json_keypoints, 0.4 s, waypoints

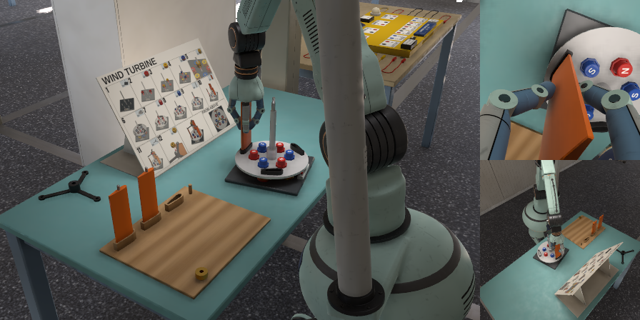R 348 -247 123, 3 -5 -100, -100 2 -3, 9, tips 0 -14 147, 10 6 144, -10 7 145. Base. Camera -242 794 713, 44 -75 -50, -86 -50 0
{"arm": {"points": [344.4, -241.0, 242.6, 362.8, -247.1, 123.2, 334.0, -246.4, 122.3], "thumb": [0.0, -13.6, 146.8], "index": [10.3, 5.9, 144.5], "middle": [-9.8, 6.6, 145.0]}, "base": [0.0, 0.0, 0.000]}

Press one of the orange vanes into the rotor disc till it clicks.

{"arm": {"points": [344.5, -241.0, 236.9, 358.5, -247.0, 117.5, 338.5, -246.6, 116.8], "thumb": [-0.5, 5.0, 136.3], "index": [9.1, -3.8, 141.5], "middle": [-2.8, -8.4, 137.9]}, "base": [-0.1, 0.0, 0.000]}
